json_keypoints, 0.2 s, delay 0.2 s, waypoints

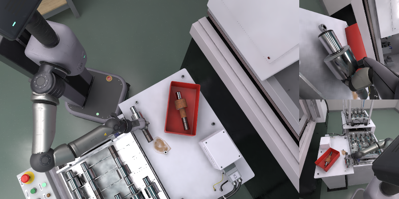R 460 -196 21, 34 -15 -93, 75 64 17, 2, tips 15 30 102, 21 45 104, 8 45 103, -8 37 47. Camera 518 -290 1120, -6 21 -98, 97 26 0
{"arm": {"points": [419.5, -178.3, 132.1, 451.9, -203.5, 18.8, 468.6, -189.3, 22.6], "thumb": [14.7, 30.4, 102.2], "index": [20.8, 45.1, 104.3], "middle": [7.6, 45.3, 102.6], "ring": [-8.4, 37.1, 46.8]}}

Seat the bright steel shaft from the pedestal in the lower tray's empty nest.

{"arm": {"points": [419.0, -177.8, 184.1, 452.2, -201.3, 70.8, 467.2, -188.6, 74.3], "thumb": [17.1, 60.2, 85.8], "index": [15.6, 28.3, 96.4], "middle": [4.1, 36.4, 96.7], "ring": [-8.2, 36.6, 46.8]}}
